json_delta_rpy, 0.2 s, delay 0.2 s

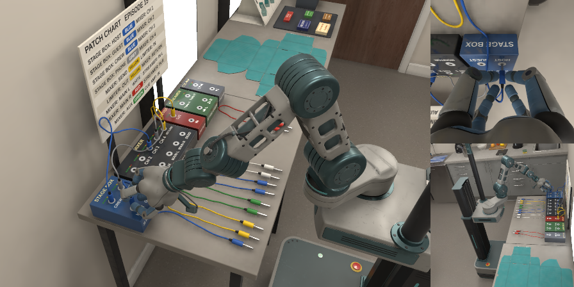R 625 311 958, 71 0 -70, 49 71 51, 24, tips 0 -22 157, 22 0 158, 0 21 158, -22 0 158. Base. Camera 215 845 1758, 24 -69 -68, -94 -35 2

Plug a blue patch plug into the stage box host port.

{"arm": {"grip": 0.05, "thumb": {"thumb_x": 0.0, "thumb_y": 3.6, "thumb_z": 0.1}, "index": {"index_x": -3.8, "index_y": 0.0, "index_z": 0.1}, "middle": {"middle_x": 0.0, "middle_y": -3.8, "middle_z": 0.1}, "ring": {"ring_x": 3.9, "ring_y": 0.0, "ring_z": 0.1}}}
